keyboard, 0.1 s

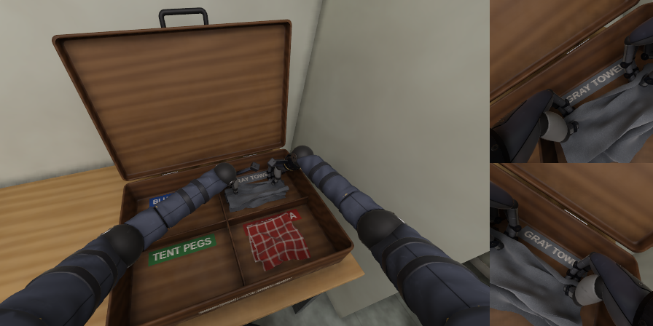R 119 657 545, -11 98 -17, -35 12 93, 2, tips 16 40 123, 24 56 124, 6 57 124, -10 43 56, -22 42 51. L -39 657 494, 19 98 -8, 26 -12 -96, 1, tips 16 -40 123, 23 -56 125, 6 -56 125, -10 -43 56, -22 -42 51. Base. Head 0 45. Camera 687, 0 71 71, 100 0 0

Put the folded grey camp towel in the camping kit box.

R> a1 w1 x2 L> f1 w1 x1
